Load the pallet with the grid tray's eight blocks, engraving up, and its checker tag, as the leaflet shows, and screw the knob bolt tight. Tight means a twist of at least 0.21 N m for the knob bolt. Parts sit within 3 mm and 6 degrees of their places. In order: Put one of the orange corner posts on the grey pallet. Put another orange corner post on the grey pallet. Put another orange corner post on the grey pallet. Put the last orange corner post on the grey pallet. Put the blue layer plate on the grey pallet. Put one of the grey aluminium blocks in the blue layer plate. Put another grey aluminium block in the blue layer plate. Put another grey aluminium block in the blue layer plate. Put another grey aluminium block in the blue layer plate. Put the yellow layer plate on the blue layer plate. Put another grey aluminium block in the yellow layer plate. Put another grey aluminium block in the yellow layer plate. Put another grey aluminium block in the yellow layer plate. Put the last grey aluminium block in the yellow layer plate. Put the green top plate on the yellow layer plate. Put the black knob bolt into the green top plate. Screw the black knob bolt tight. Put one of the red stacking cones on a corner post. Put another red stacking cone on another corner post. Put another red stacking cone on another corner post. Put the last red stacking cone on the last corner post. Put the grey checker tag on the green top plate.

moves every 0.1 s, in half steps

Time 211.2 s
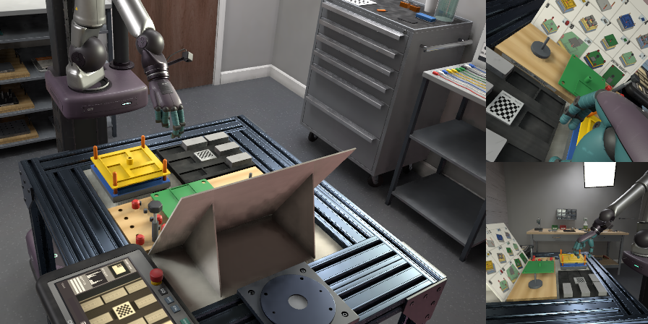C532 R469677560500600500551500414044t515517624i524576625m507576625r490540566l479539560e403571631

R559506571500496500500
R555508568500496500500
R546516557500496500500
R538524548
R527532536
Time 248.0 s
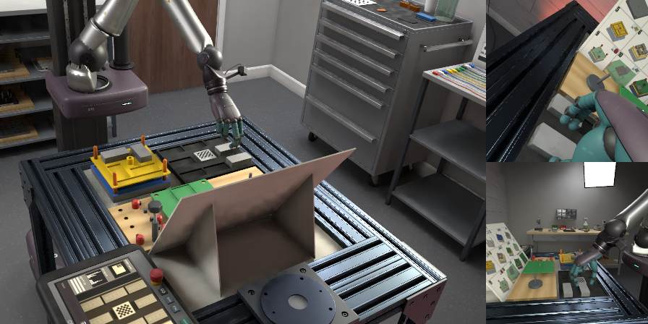C532 R509690573500600500554500416044t515517625i523576626m506577625r490540566l479539559e440585643

R496520499
R496522497
R496522497
R496518499
R498516500
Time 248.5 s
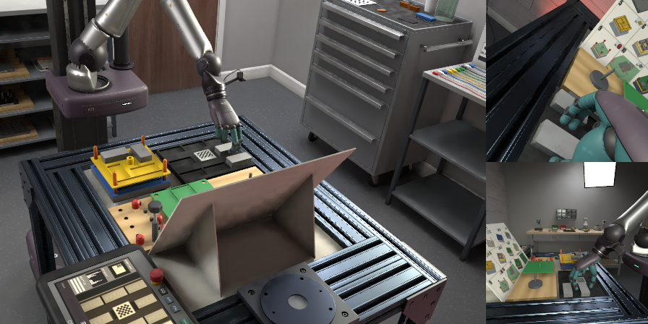C532 R508694573500600500553500415044t515517625i523576626m506577625r490540566l479539559e443586643

R498510500
R498506500
hold
R496502501
hold
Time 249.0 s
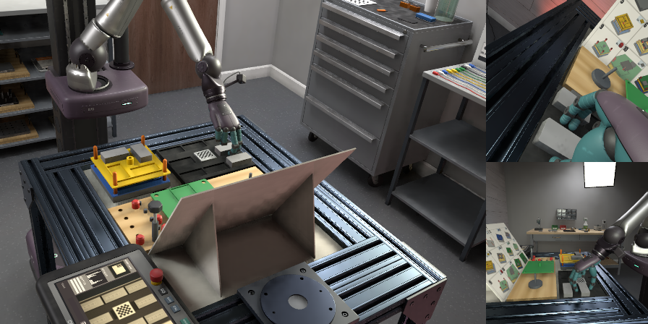C532 R509696573501600500553500415044t515517625i523576626m506576625r490540566l479539559e444587643

hold
R498500500
hold
Rt500505500i500494500m500495500
hold
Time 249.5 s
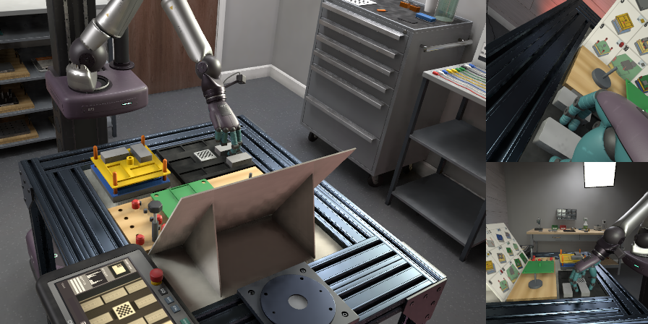C532 R508696573500600500553500415040t515519625i524574626m506574625r490540566l479539559e444587643

Rt500505500m500495500
Rt500505500i500494500m500495500
Ri500494500m500495500
Rt500500499i500494500m500495500
Rt500506499i500497499m500498499
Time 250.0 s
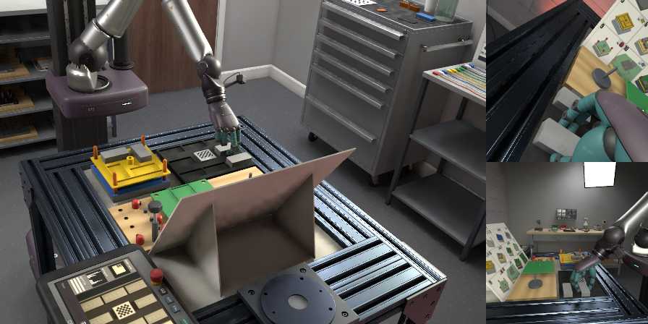C532 R508696572500600500553500415032t515522625i524568626m506568626r490540566l479539559e444587643

Rt501518495i499493497m500494497r500500497l500501498
Rt503529491i498489496m499490495l500500497
Rt503530490i498487496m499488495r500500497
Rt503528491i498486496r500500497l501500498
Rr500500497l501501498
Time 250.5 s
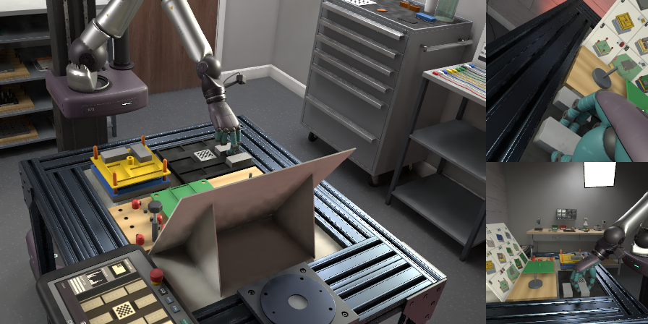C532 R508696573500600500553500415029t515525624i523568625m506568625r490540562l479539556e444587643

Rl501501498
Ri499485496r500500497l500500498
Rl500500498
hold
Rr500501497l500501498
hold
R498496500
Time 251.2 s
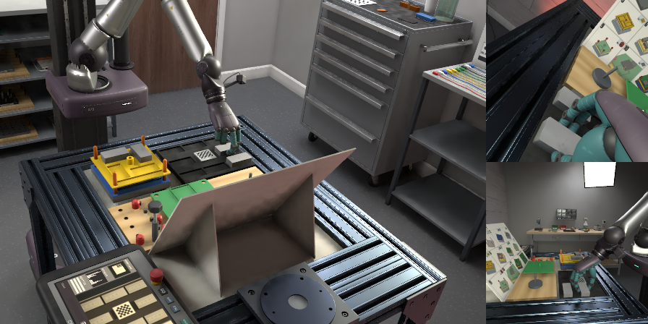C532 R508696573500600500553500415029t515525624i524568625m506568625r490541557l479540552e444587643

R498494500
R498490500r500501499l500501499
R498486502
R498480502
R498474502r500502499
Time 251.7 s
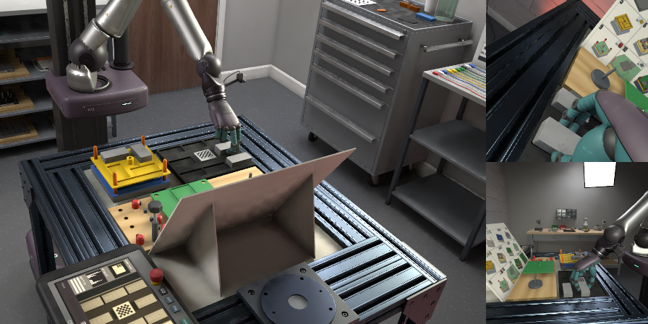C532 R508695573500600500553500415029t515525624i524568625m506568625r490542556l478541551e443586643

R498466502
R496458499500502500500
R494448499500508500500
R492440497500514500500
R488436496500522500500
